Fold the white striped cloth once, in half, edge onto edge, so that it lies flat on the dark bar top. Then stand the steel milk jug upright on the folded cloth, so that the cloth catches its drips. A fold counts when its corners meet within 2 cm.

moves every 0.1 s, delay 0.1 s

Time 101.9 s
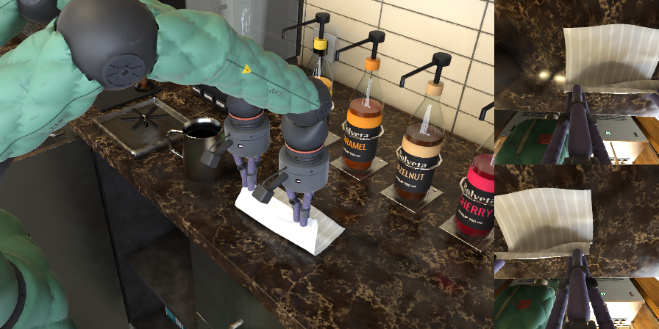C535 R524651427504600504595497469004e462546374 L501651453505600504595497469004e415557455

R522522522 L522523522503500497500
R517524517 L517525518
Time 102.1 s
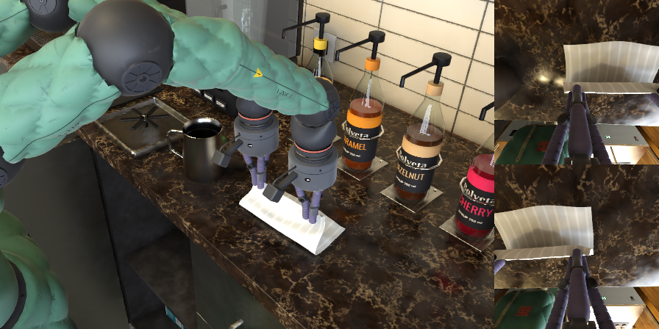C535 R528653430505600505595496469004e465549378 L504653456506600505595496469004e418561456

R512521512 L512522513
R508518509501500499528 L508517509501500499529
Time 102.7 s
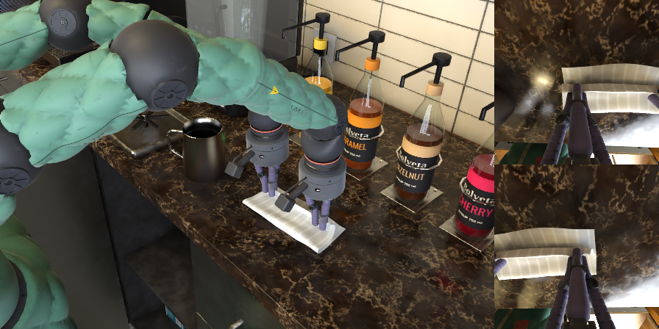C535 R534663436507599507595495469011e471557383 L510662462507599507595495469013e423570458

hold
R500497501501500499500 L500497501
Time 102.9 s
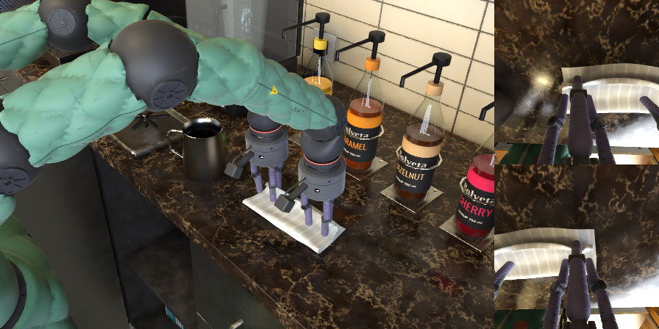C535 R534663436508599507595495469033e471557383 L510663462508599507595495469033e423570458

R506494507503500497500 L506494507503500497500
R513491513506500494500 L513491513506500494500
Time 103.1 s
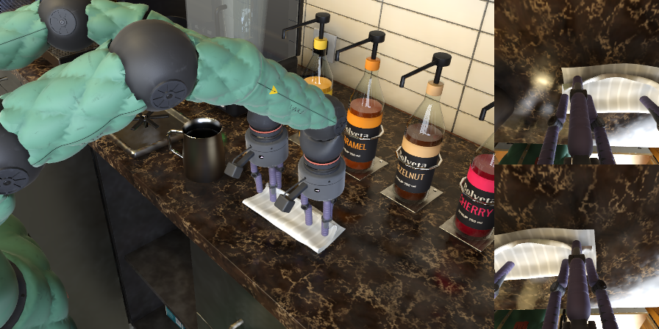C535 R534663436508599507595495469033e470557383 L510662462508599507595495469033e423570458

R517493517507500492500 L516493516507500492500
R516498517507500492500 L516498516507500492500
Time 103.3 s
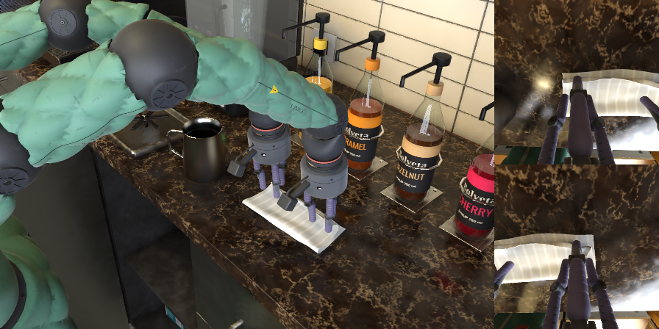C535 R536661438511599511595493469032e470557383 L513661464511599511595493469033e423570458

R513504513506500493500 L513505513506500493500
R509508510505500495500 L510509510505500494500
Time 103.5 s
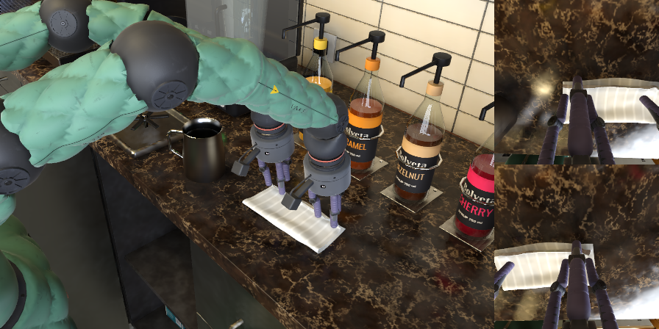C535 R539661441515598514594490469033e471557383 L516661467515598514594490468033e423571458

R505509506 L505509506
R502507503 L502507503
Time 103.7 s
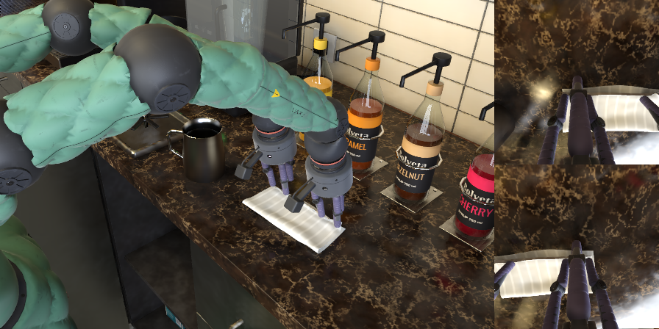C535 R541663442518597517594488469033e471558384 L517663468518597517594488468033e424572458

R500504501 L500504502
R499503500500500499500
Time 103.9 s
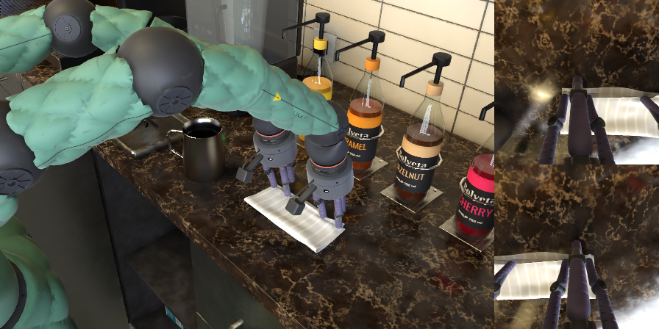C535 R541664443519597518594488468033e472559384 L518665469519597518594487468033e424573458

hold
hold
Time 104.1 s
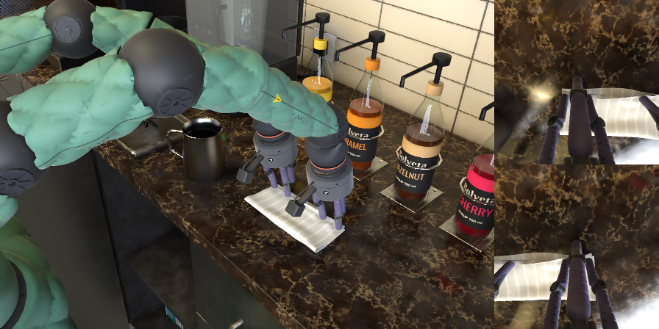C535 R542665443519597518594487468032e472560384 L518665469519596518594487468033e424573458

hold
R496485499499500501500 L494486499499500501500
R492471499499501501504 L488471498
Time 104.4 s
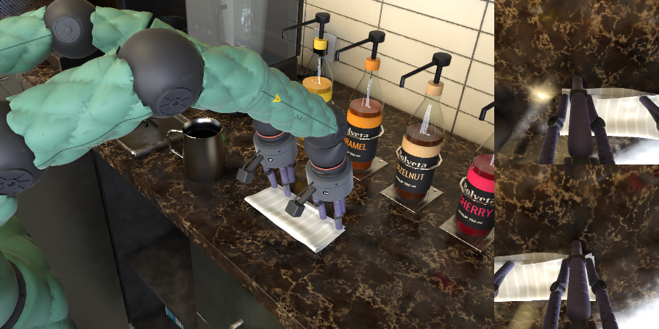C535 R542665443519597518594487468032e472560384 L518665469519596518594487468033e424573458

R487454500498502502500 L478454499498500501500
R480444502498504503511 L468445501498500501500
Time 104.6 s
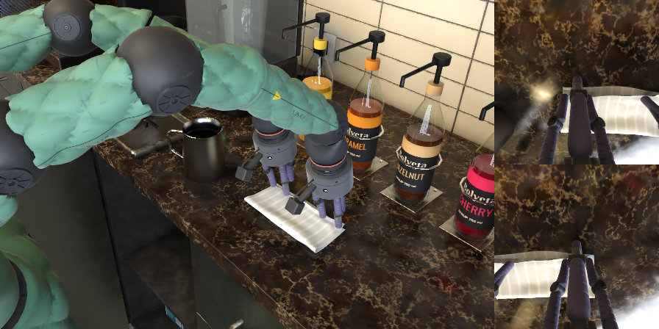C535 R541662443519597517594488468033e471558384 L517662469518597517594488468033e423571458

R473442507497506504500 L458446506
R467446513497508505520 L452449512
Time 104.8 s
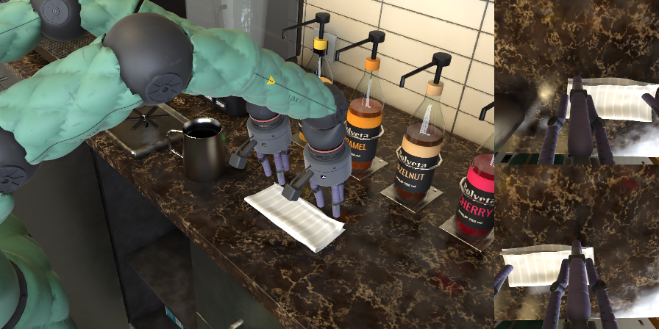C535 R539654443518597516594488467033e468554383 L513654468518597516594487468033e419564459

R461453520497511506500 L448455516
R456460525497513506512 L445459520
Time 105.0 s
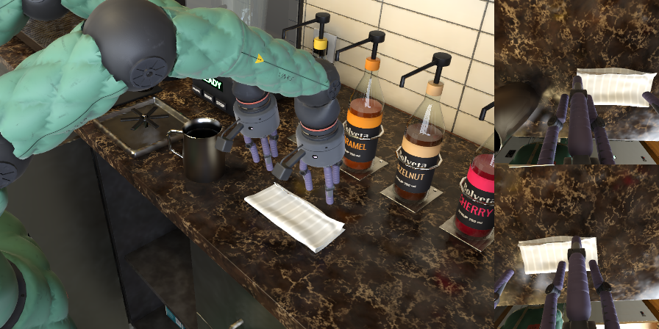C535 R534646444516598513592490463053e464549382 L506646470518597516594487468033e412556461

R451469530497515506500 L442463521
R448477533496515506516 L441466523
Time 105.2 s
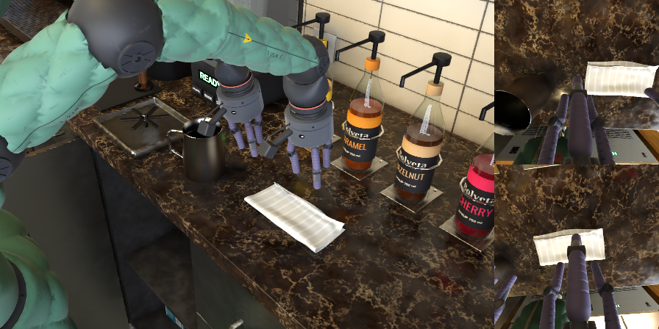C535 R528639448514598511590492457060e461546383 L498640473518597516594488468033e405549463

R447484536497516506500 L439470524500500500500
R447489537497516506514 L438472526
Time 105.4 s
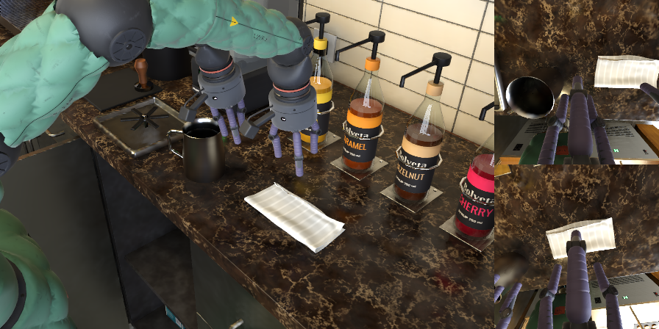C535 R522636452512599509587494452067e458544386 L492635475518597515594487468033e396542465

R447492538497516506500 L437474526501500500500
R446494538498515506511 L437476527
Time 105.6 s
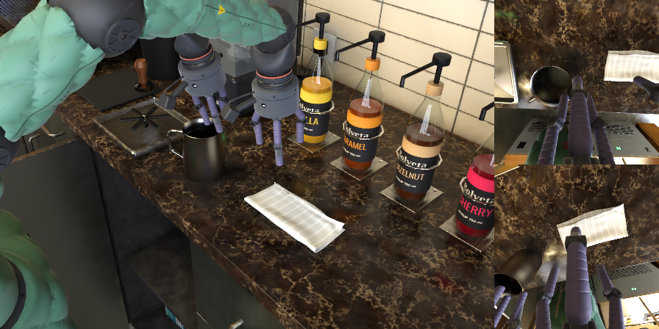C535 R512633459509599505582496443083e456543389 L480630480519597516594487468033e387537467

R446495539498514505500 L437479527501500500500
R446497539498512505507 L436481527
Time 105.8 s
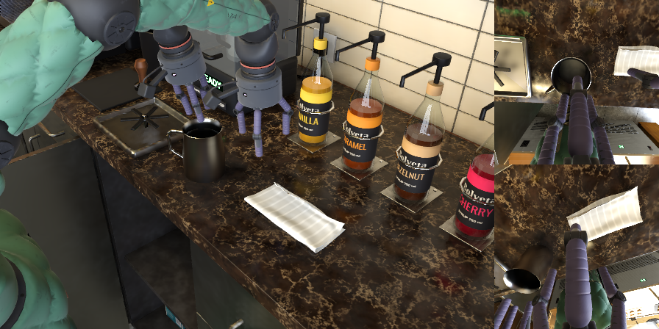C535 R504632465506600503577497436093e454543393 L470626484519597516594487468033e377533469

R446498539498511504500 L435485527e443481507
R447500538499509504500 L436488527500499500500e445484505
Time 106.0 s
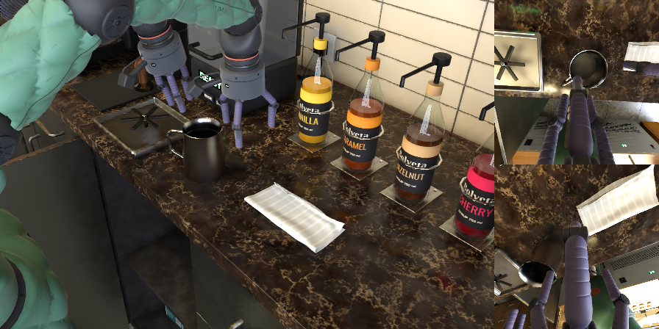C535 R495632471504600502572498430099e452543397 L461623488520597516594486468033e368530470

R452502535499507503500 L441493524
R458502530 L447496521
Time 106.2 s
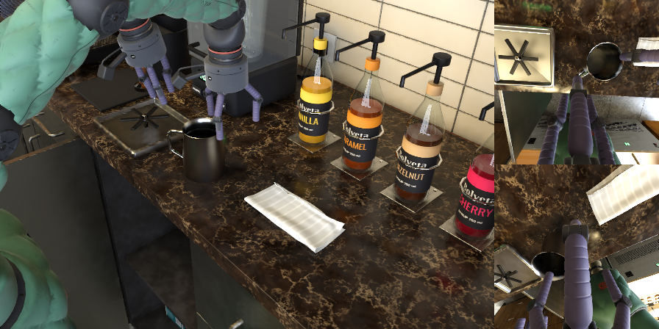C535 R487632477502600500568499426100e449544402 L450621493520597516594486468033e359527471

R466503524500503501500 L458499516
R474502517 L468499513501500500500
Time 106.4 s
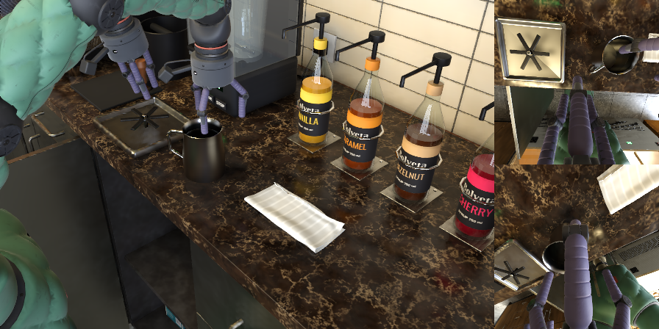C535 R480632483501600500565499424100e447544406 L442620496520597516594486468033e351525471

R484501510 L480500507
hold
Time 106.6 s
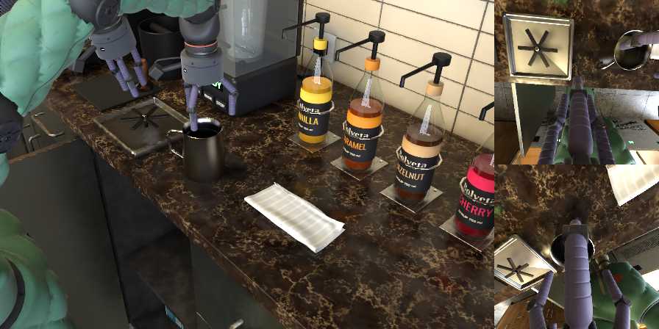C535 R475633486500600499565499424100e445545408 L436621499520597516594486468033e346525471

L496499500
hold
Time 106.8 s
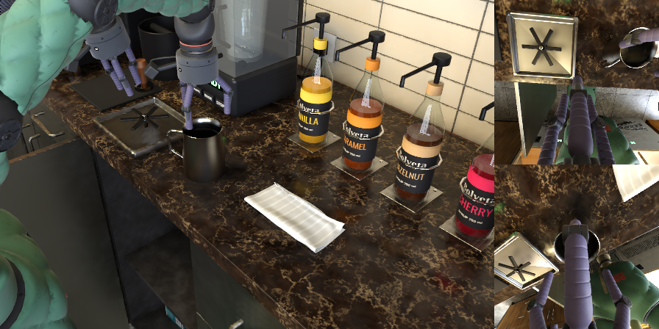C535 R473633488500600500564499423100e445545409 L434621500520596517594486468033e344525470

hold
hold
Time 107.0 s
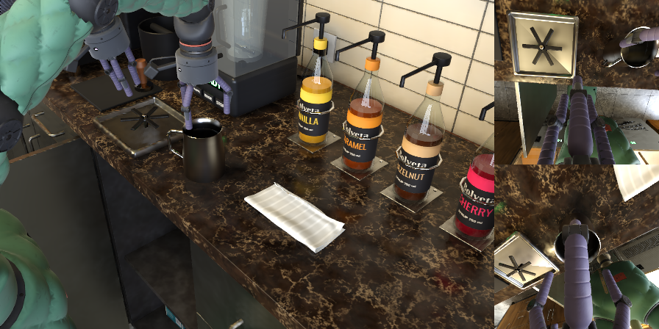C535 R473633488500600500564500423100e445545409 L433621500520596517594486468033e344525470

hold
R500498498 L500498498
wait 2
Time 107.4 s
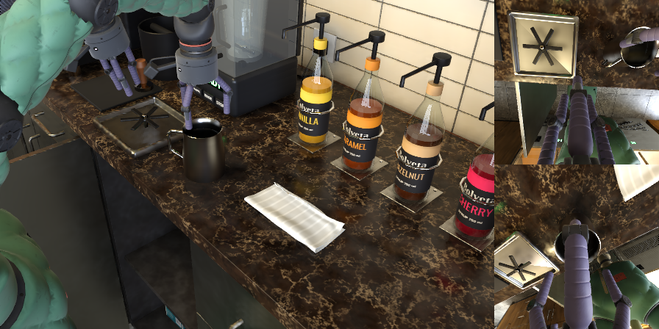C535 R473633488500600500564500423100e445545409 L433621500520596517594486468033e344524470

R500506498500502500500
R500514499500503500500
